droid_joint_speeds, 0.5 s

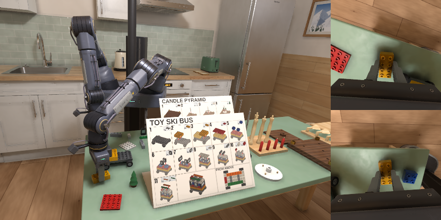R joints -26 66 -13 109 -30 14 107, 391 -65 794, 0 0 -100, -85 -53 0, 25. L joints -4 90 12 36 -38 62 -26, 649 63 783, 0 0 -100, -78 -63 0, 30. Torso joints 595. Base. Camera 1252 353 1298, -94 -8 -34, -11 99 6

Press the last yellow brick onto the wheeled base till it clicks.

[-0.02, -0.14, 0.03, 0.06, 0.02, 0.09, -0.03, 1.00, -0.02, -0.11, 0.00, 0.10, 0.01, 0.03, 0.02, 1.00, 0.000, 0.000, 0.000, 0.000]
